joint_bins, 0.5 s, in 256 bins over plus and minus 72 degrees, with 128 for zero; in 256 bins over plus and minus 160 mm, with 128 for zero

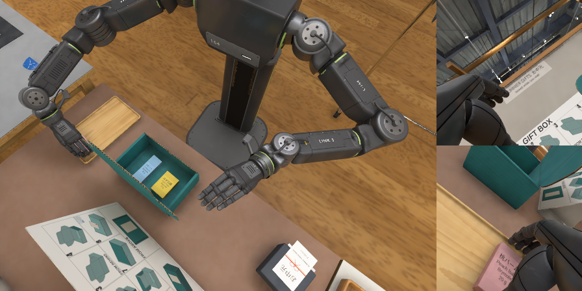R joints 65 45 -69 50 112 -72 -81, 591 -323 32, -1 0 -100, 26 97 0, 81, tips 13 -7 104, 18 86 105, 3 87 105, -11 87 102, -23 86 87. L joints 57 68 -60 122 -16 -28 93, 584 191 309, 80 -33 -50, -46 19 -87, 81, tips 13 10 103, 18 -89 104, 3 -90 105, -10 -90 102, -24 -88 86. Torso joints 696. Base. Camera 709 240 861, -39 -16 -91, -50 87 6

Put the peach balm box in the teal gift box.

129 128 126 127 130 129 127 254 128 128 128 128 128 128 128 128 128 128 128 128 128 128 128 128 128 128 128 128 128 128 255 128 128 128 128 128 128 128 128 128 128 128 128 128 128 128 128 128 128 128
